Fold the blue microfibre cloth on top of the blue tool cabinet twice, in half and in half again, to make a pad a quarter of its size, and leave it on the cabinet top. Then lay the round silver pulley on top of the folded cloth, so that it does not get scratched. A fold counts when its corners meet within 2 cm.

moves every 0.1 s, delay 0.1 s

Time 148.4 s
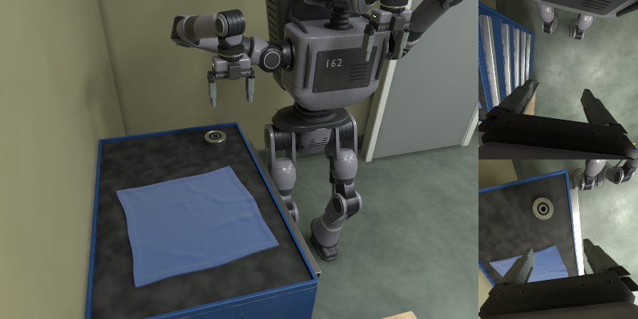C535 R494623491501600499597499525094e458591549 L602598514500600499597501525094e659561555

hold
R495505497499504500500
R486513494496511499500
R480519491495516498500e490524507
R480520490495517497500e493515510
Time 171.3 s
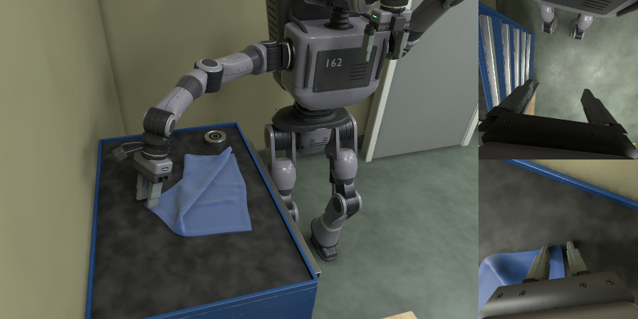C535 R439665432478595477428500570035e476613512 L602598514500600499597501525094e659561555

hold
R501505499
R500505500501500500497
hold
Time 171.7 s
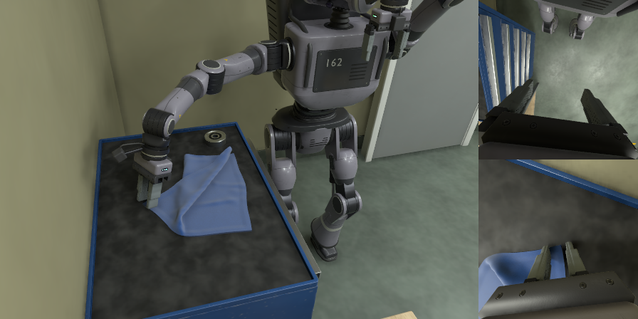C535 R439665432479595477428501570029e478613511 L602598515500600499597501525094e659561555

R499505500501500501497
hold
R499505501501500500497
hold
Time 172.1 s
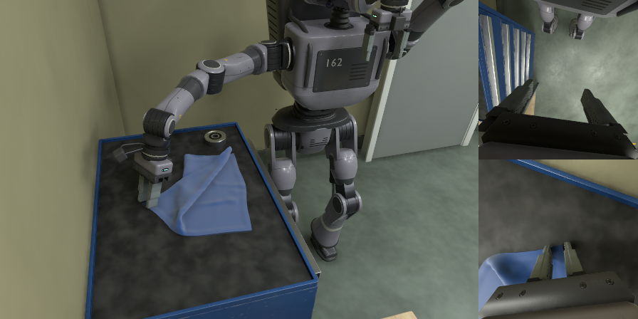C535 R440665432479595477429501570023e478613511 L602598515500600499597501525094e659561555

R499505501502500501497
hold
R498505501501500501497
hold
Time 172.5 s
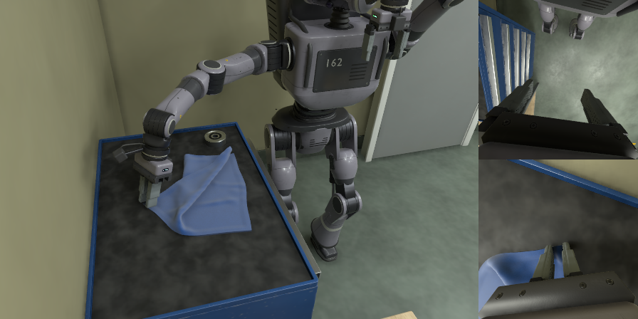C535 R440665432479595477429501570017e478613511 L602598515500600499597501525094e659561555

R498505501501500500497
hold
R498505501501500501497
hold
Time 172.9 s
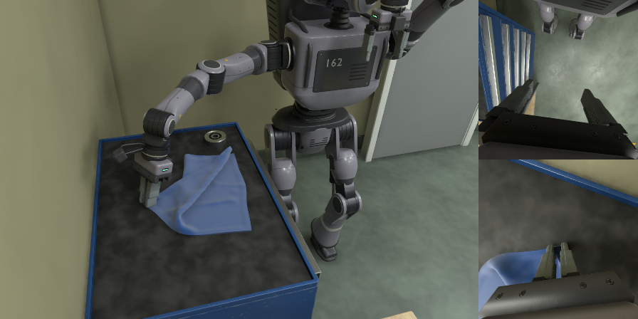C535 R440665432479595477428501570011e478613511 L602598515500600499597501525094e659561555

R498505501501500500497
hold
R498505501502500501497
hold
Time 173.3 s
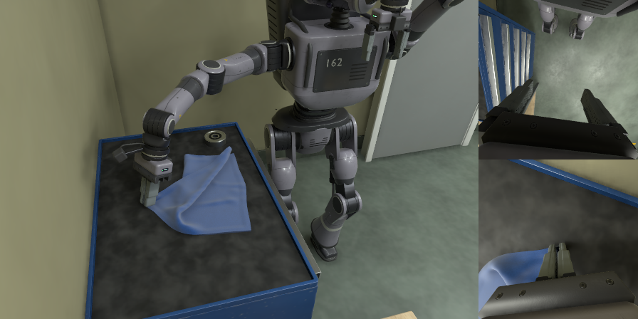C535 R440665432479595477428501570004e478613511 L602598515500600499597501525094e659561555

hold
hold
R499502501
R503488499500498501507
R510473497499495501500
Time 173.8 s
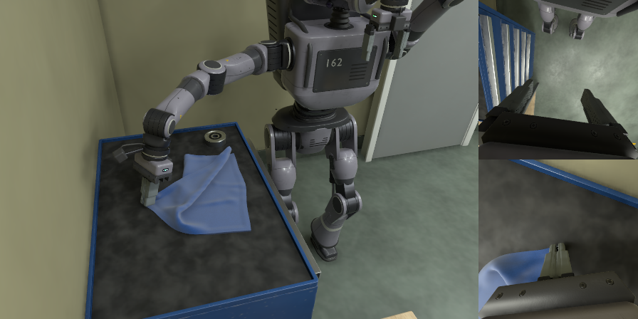C535 R440665432479595478428500570004e478613511 L602598514500600499597501525094e659561555

R522467493500490501500
R532469489501485501500
R537477486502483501500
R540482485502483501500
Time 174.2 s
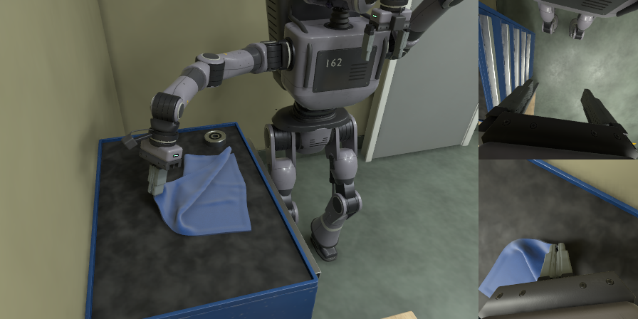C535 R448652429481595474419499559004e478607512 L602598514500600499597501525094e659561555

R542487485501484501500
R544490485501483501500
R544493484501483501500
R543496484500483501500
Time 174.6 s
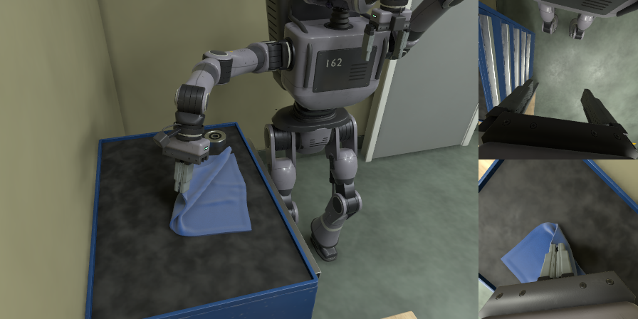C535 R467646422486595472407497536004e485604508 L602598514500600499597501525094e659561555

R544499484499483502500
R544503484499483502500
R543508485500484502500
R540513487499484502500
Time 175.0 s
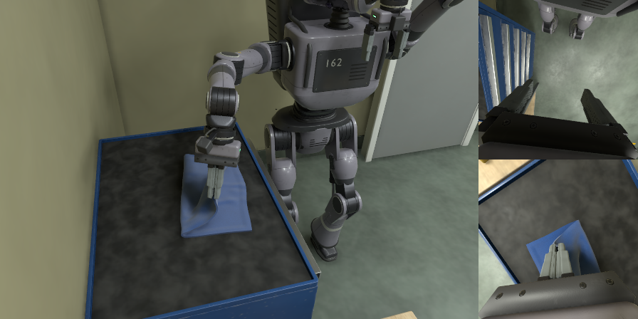C535 R486645415491595469401494511004e493604503 L602598514500600499597501525094e659561555

R531519491499486502500
R520522495499488501500
R510515497499493500500
hold
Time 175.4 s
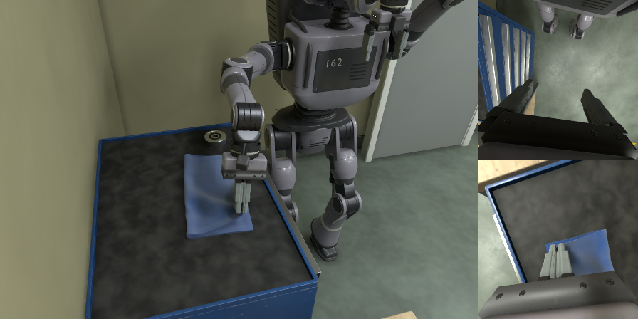C535 R500653410495594466401491489004e498607500 L602598514500600499597501525094e659561555

hold
hold
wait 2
R503510500501500500500
R505519500
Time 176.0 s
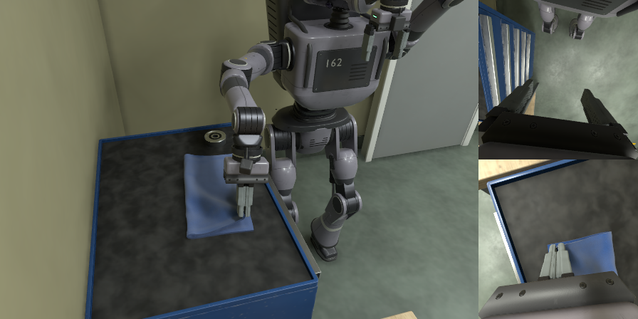C535 R501654410496594466401491488004e497608500 L602598514500600499597501525094e659561555

R505520499501500500500
R502516500501500500540
R502509500501500500540
R500503500501500500540
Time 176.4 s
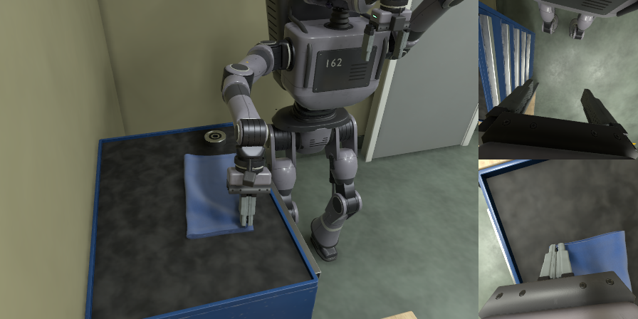C535 R503662410495594467401491488004e498611499 L602598514500600499597501525094e659561555

R500500500500500500540
R500500500500500500540
R500500500500500500527
hold
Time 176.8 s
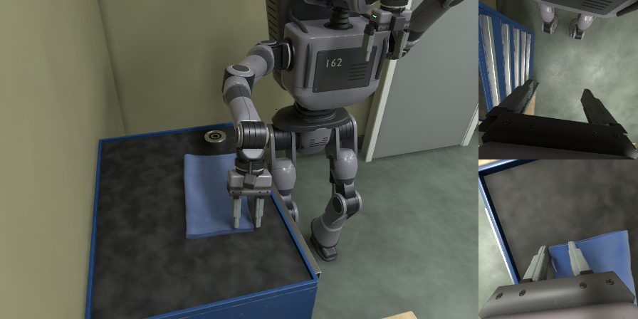C535 R503663410495595468401491488044e499612499 L602598514500600499597501525094e659561555

hold
hold
hold
hold
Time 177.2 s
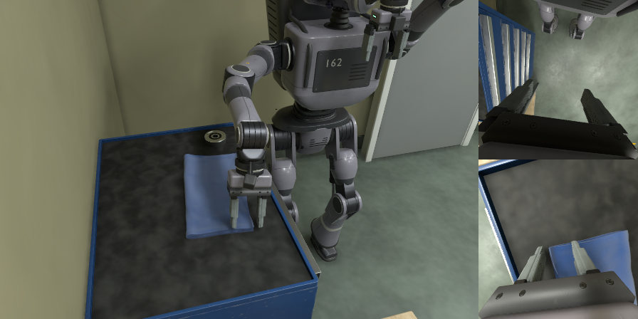C535 R503663410495595468401491488052e499612499 L602598514500600499597501525094e659561555

hold
R499483503500497501500
R497468507501493502497
R492471521503486504500
R487483534504479506500e458486523
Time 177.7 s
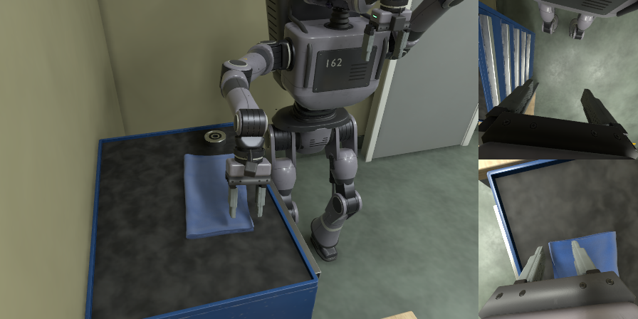C535 R502654412496595469403489480052e497609500 L602598514500600499597501525094e659561555

R483493543504475506500e451491530
R482498549505472506500
R481500551506471507497
R481500552506471506500
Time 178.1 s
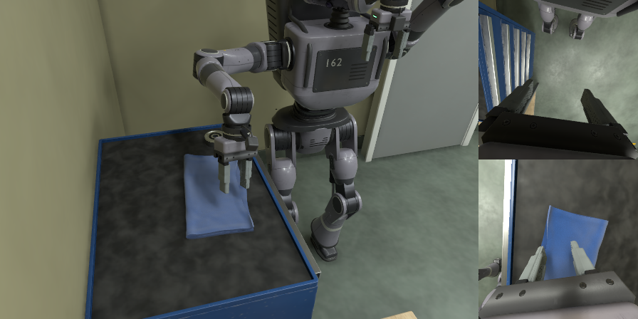C535 R495651432497596473420482443046e477605513 L602598514500600499597501525094e659561555

R481500551506471506497
R481501552505470506500
R481501552505470505497
R480501552506470504500
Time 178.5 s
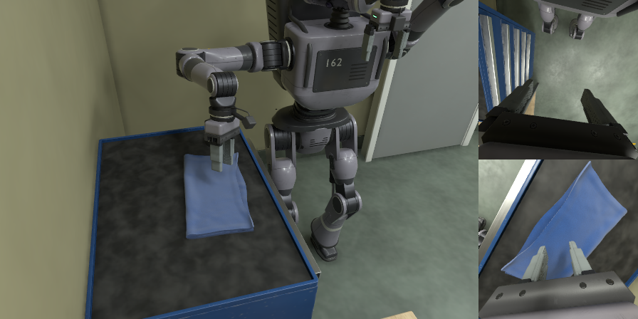C535 R487651455499598479454480413040e462609529 L602598514500600499597501525094e659561555

R481502551505471504497
R481504551505471504500
R483507545504473503497
R486511537504476502500
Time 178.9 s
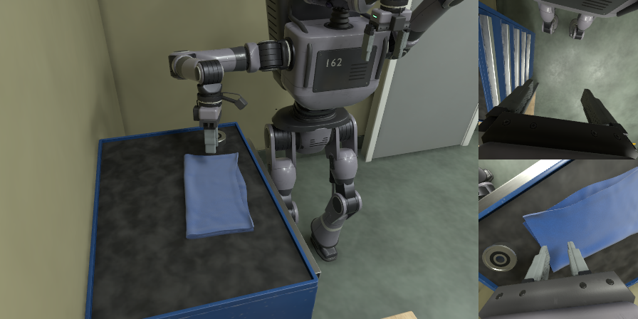C535 R479652477501599485497485401034e453618547 L602598514500600499597501525094e659561555

R491510524503484502500e497515520
R496505510e499508507
hold
hold
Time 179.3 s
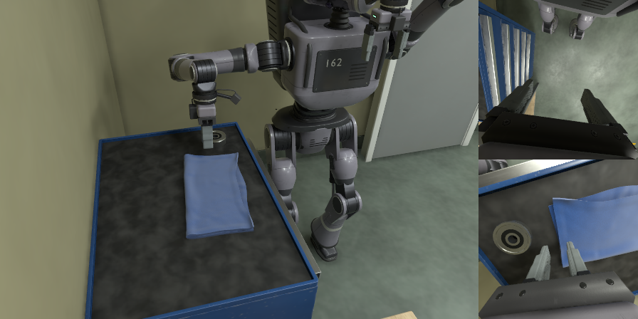C535 R476655485502599487516487402034e451623556 L602598514500600499597501525094e659561555

R501502499
R503509494
R505516488
R505519488
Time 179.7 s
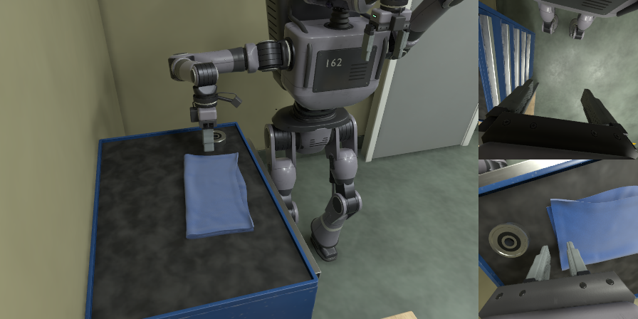C535 R477658483502599488516488402034e451623556 L602598514500600499597501525094e659561555

R503518493
R501514497
R500511499500500500497
R500507498500500500496
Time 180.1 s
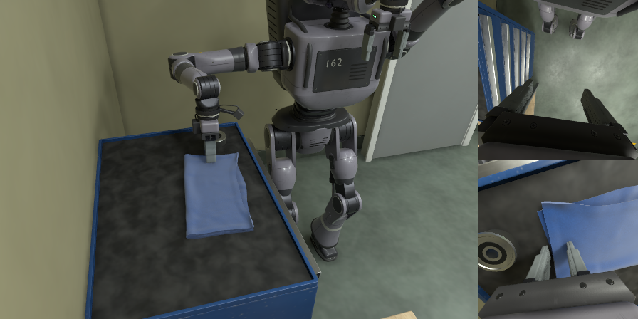C535 R478665480502599488516488402034e452622554 L602598514500600499597501525094e659561555

R501503497500500500508
R501502497
R500502497
R500502497
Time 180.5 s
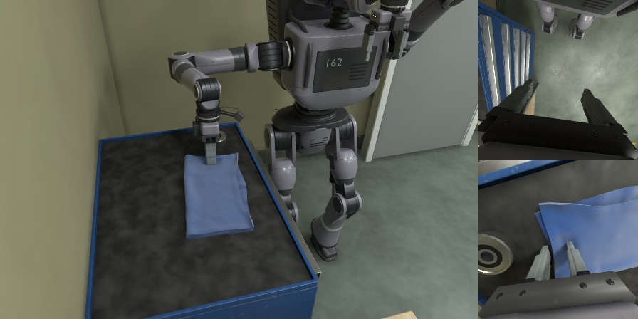C535 R478666479502599487516487402034e452621553 L602598514500600499597501525094e659561555

R500502496
R500502496501500500497
R501502497
hold
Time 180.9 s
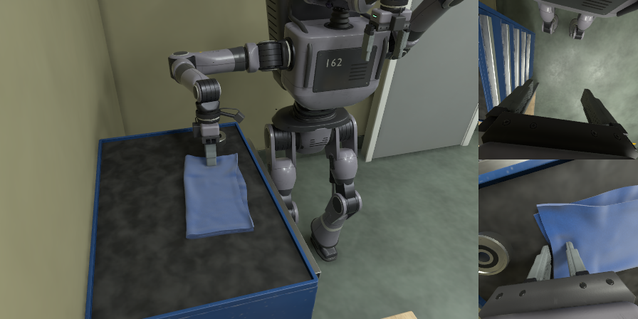C535 R478666478502599488516488402032e452621551 L602598514500600499597501525094e659561555

R500502499500500500496
hold
R500502500500500500497
hold
